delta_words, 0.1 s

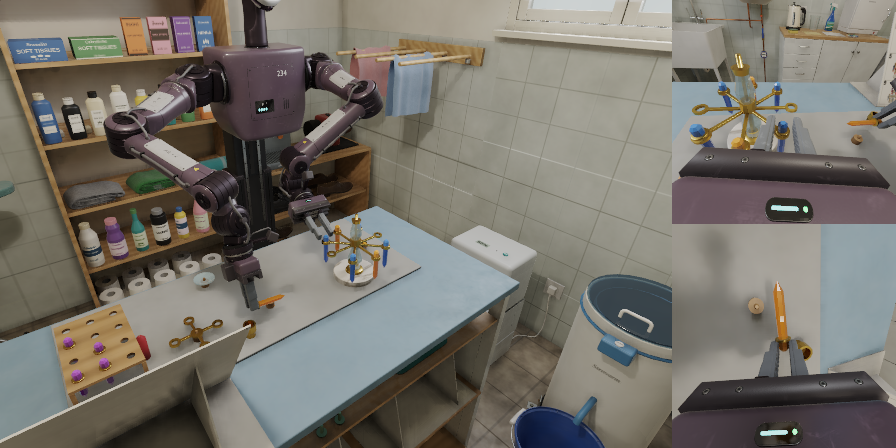R -194 640 744, 18 96 -23, 56 -29 -78, 14. L -27 567 953, 47 34 -82, -87 2 -49, 25. Base. Camera 1521, 1 49 87, 100 -1 0

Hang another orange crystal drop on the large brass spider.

R right 13 up 11 away 10 tipnear 2 ccw 9 tipright 3 close 7 L left 5 up 21 away 11 tipaway 1 tipleft 1 B500500500
